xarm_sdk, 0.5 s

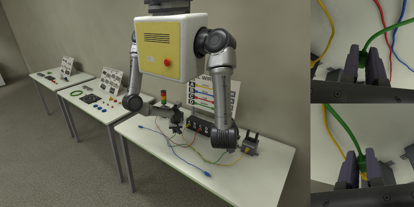R 220 -289 79, 17 -11 -98, 53 85 0, 15. L 154 97 79, 14 15 -98, -71 71 1, 15. Base. Camera -674 -573 876, 61 64 -47, 70 -72 -6
right.set_servo_cartesian([219.7, -289.5, 78.7, -179.8, 11.9, 148.0])
right.set_gripper_position(135)
left.set_servo_cartesian([154.3, 97.3, 78.6, 179.7, 12.1, -135.0])
left.set_gripper_position(135)
base.move(0.0, 0.0, 0.0)

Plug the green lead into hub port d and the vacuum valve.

right.set_servo_cartesian([234.2, -247.1, 84.1, -180.1, 11.8, 164.9])
right.set_gripper_position(0)
left.set_servo_cartesian([203.7, 14.2, 82.6, 180.0, 11.8, -155.9])
left.set_gripper_position(0)
